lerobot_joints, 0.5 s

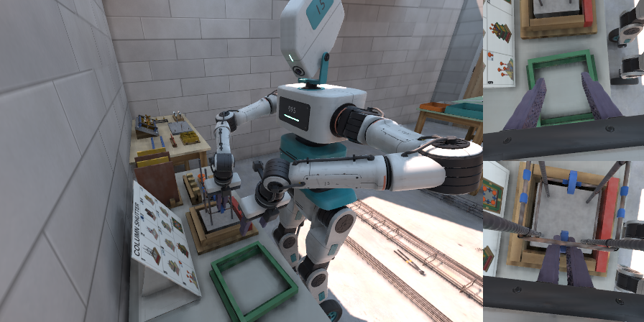R joints 79 -3 -96 69 76 -100 162, 455 -15 870, 1 -35 -94, -100 -3 0, 11. L joints 104 70 -113 111 111 -62 -50, 423 242 960, 5 -42 -91, -99 -11 0, 60. Torso joints 400. Base. Camera 632 719 1439, -32 -84 -44, -93 37 -3
{"right_j1.pos": 79.0, "right_j2.pos": -3.2, "right_j3.pos": -96.3, "right_j4.pos": 69.4, "right_j5.pos": 75.6, "right_j6.pos": -100.3, "right_j7.pos": 161.9, "right_grip.pos": 8, "left_j1.pos": 104.5, "left_j2.pos": 69.8, "left_j3.pos": -112.8, "left_j4.pos": 111.0, "left_j5.pos": 110.6, "left_j6.pos": -62.2, "left_j7.pos": -49.7, "left_grip.pos": 47, "t1.pos": 399.7, "forward.pos": 0.0, "left.pos": 0.0, "turn_left.pos": 0.0}

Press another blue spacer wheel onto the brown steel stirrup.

{"right_j1.pos": 77.6, "right_j2.pos": -3.1, "right_j3.pos": -97.0, "right_j4.pos": 68.7, "right_j5.pos": 74.5, "right_j6.pos": -98.9, "right_j7.pos": 161.6, "right_grip.pos": 0, "left_j1.pos": 104.5, "left_j2.pos": 69.6, "left_j3.pos": -112.8, "left_j4.pos": 110.8, "left_j5.pos": 110.7, "left_j6.pos": -62.2, "left_j7.pos": -49.7, "left_grip.pos": 47, "t1.pos": 399.4, "forward.pos": 0.0, "left.pos": 0.0, "turn_left.pos": 0.0}
